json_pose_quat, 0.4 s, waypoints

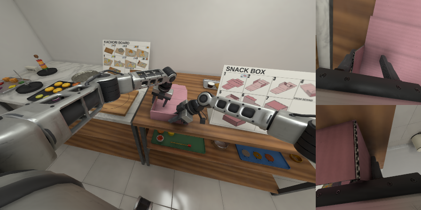R 481 87 862, -8 65 -76, -99 -14 -1, 15. L 579 194 863, 4 25 -97, 13 -96 -24, 60. Base. Head 20 43. Camera 113 28 1300, 69 25 -68, 35 -94 0
{"right": {"position": [0.481, 0.087, 0.862], "rotation": [0.231, -0.710, 0.613, 0.259], "gripper": 0.015}, "left": {"position": [0.579, 0.194, 0.863], "rotation": [0.124, -0.990, -0.063, -0.026], "gripper": 0.060}, "base": [0.000, 0.000, 0.000], "head": [0.353, 0.747]}

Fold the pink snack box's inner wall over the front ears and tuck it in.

{"right": {"position": [0.481, 0.087, 0.839], "rotation": [0.231, -0.709, 0.609, 0.272]}, "left": {"position": [0.577, 0.194, 0.849], "rotation": [0.133, -0.989, -0.061, -0.017], "gripper": 0.062}, "base": [0.000, 0.000, 0.001], "head": [0.350, 0.745]}
